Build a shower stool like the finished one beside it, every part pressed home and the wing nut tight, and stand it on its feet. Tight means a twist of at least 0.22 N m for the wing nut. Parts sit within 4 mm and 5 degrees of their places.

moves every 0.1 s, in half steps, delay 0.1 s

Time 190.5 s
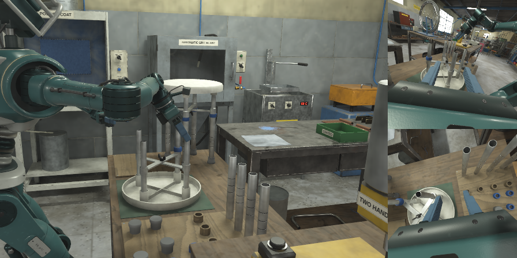C515 R495584533551585514526500403051e457538453 L421592627568500427427501432056e318554662

R515502399500516500500
R517504400500516500500
R516506401500516500500
R514504402500516500500
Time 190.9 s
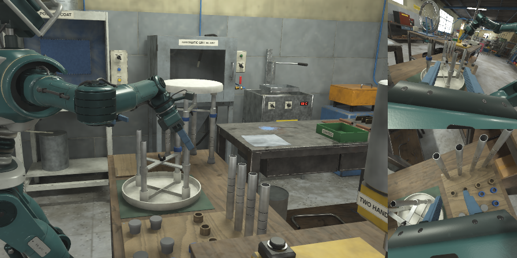C515 R499584512552585508514500401051e446538439 L421591627568500427427501432056e318554662

R512506408498516501500
R510512413498516501500
R509522423500516500500
R508532430500516500500
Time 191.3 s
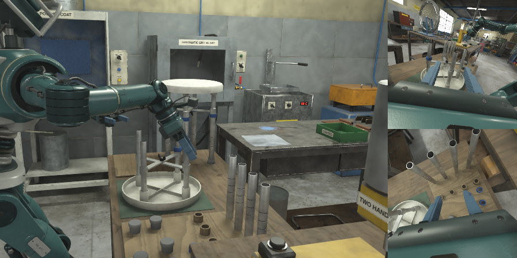C515 R501586493553585501502500400051e434536429 L421592627568500427427501432056e318554662

R507542440500512500500
R506550452500506500500
R505560459
R502568470500502500500
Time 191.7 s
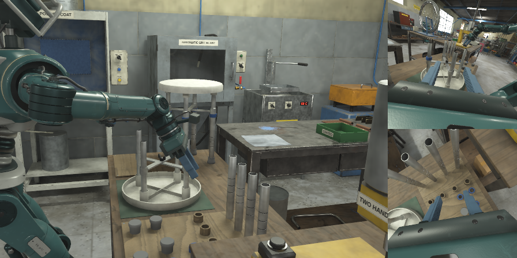C515 R503596481553585498495500400051e428535425 L421592627568500427427501432056e318554662

R502576478
R502586492
R503592496
R500594500
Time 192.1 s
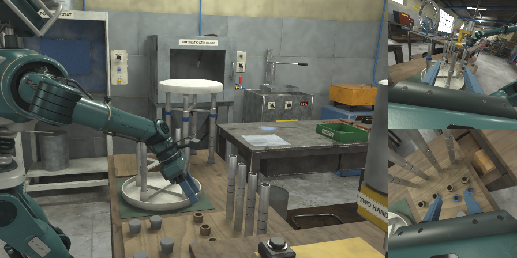C515 R503613477553585497494500400051e429535426 L421592627568500427427501432056e318554662

R498596501
R498596501
R498592501
R500578500
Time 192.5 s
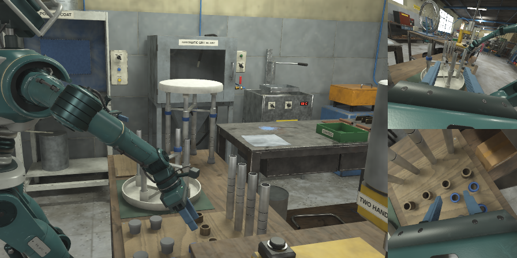C515 R503634477553585497494500400051e438539432 L421592627568500427427501432056e318554662

R500558500e530516527
R500542500
R503524501
R499512498
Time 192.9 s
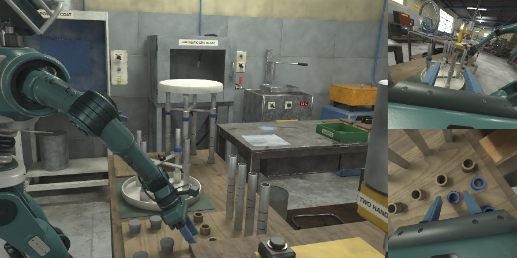C515 R503646477553585497494500400051e444543437 L421592626568500427427501432056e319553662

R499502498
hold
hold
R502504499
R504510498
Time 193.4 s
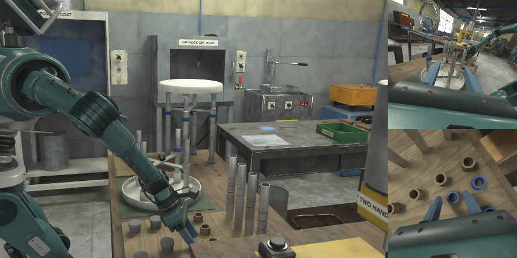C515 R503646477553585497494500400051e445544438 L421592626568500427427501432056e319553662

R504516498
R502518499
R501516502
R500514500
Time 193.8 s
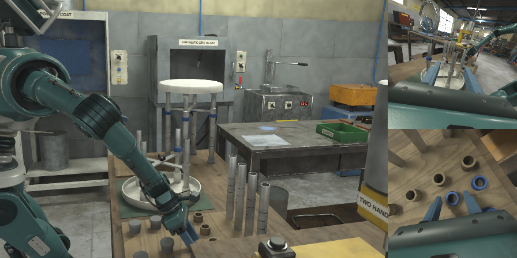C515 R504649476553585497494500400051e446545439 L421592627568500427427501432056e319553662

R500510500
R500504500
hold
hold
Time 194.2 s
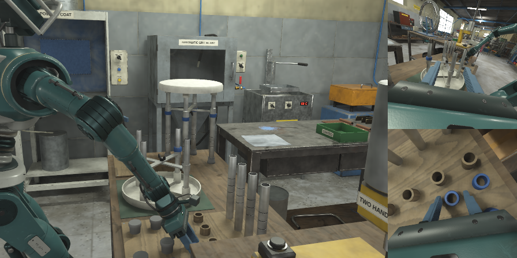C515 R504652476553585497494500400051e447546441 L421592627568500427427501432056e319553662

R500500500500500500460
R500500500500500500460
R500500500500500500460
R500500500500500500462
hold
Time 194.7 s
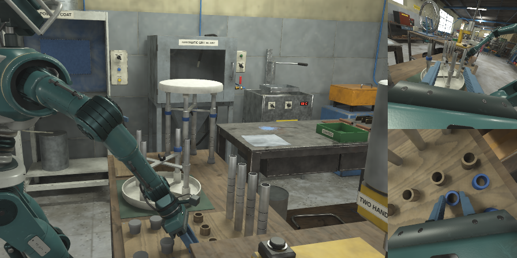C515 R504652476553585497494500400034e447546440 L421592627568500427427501432056e319553662

hold
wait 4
R500486500
R502472499
R500454500
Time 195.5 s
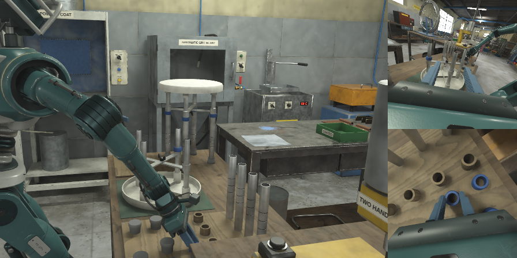C515 R504650476553585497495500400033e446546440 L421592627568500427427501432056e319553662

R498440501
R501422502
R503410501
R503406501e454478465
